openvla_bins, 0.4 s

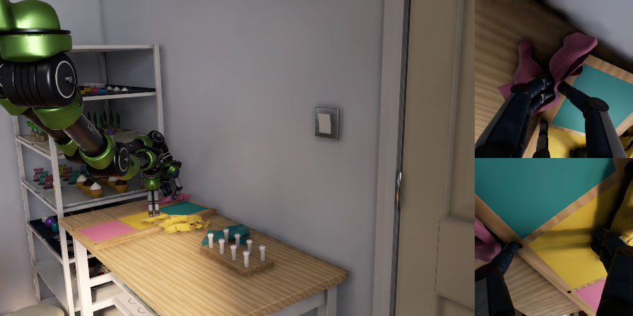R -321 201 1806, 3 98 21, 20 20 -96, 115, tips 0 -65 145, 12 69 145, -12 66 144. L -272 156 1946, 6 96 27, 86 9 -51, 0, tips 0 12 145, 12 -2 147, -12 -3 147. Base. Camera 1383, -3 -98 -21

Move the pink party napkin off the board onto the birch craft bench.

128 128 128 128 128 128 202 128 128 128 128 128 128 128 128 128 127 128 127 128 128 128 0 128 128 128 128 128 128 128 128 128 128 128 128
